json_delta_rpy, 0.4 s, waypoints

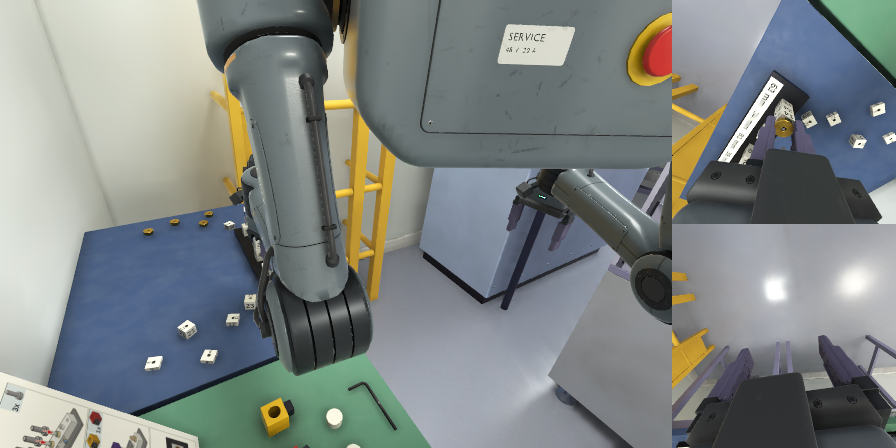R 300 -341 136, 0 0 -100, -87 -50 0, 94. L 251 276 106, 0 0 -100, -75 66 0, 26. Base. Camera -340 197 538, 86 -8 -50, -7 -100 3

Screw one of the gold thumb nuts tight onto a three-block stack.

{"right": {"position": {"x": 0.0, "y": -0.1, "z": 0.1}}, "left": {"position": {"x": 0.1, "y": 0.0, "z": -0.8}, "rotation": {"roll": 0.0, "pitch": 0.0, "yaw": -0.7}, "grip": 0.40}}
